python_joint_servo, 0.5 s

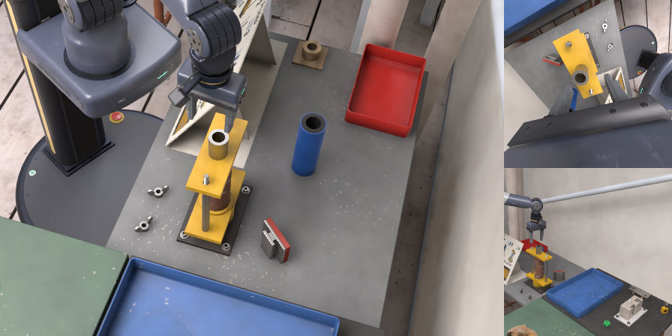R joints 6 21 80 0 80 -120, 484 -44 1080, -1 0 -100, -91 -41 1, 62. Torso joints 490. Base. Camera 1044 -571 2080, -36 42 -83, 70 72 6
arm.servo_j([0.101, 0.369, 1.390, -0.004, 1.393, -2.094])
arm.gripper.move(0.062)
torso.move(0.490)
base.move(0.000, 0.000, 0.000)

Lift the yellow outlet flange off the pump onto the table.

arm.servo_j([0.083, 0.420, 1.380, 0.000, 1.344, -2.169])
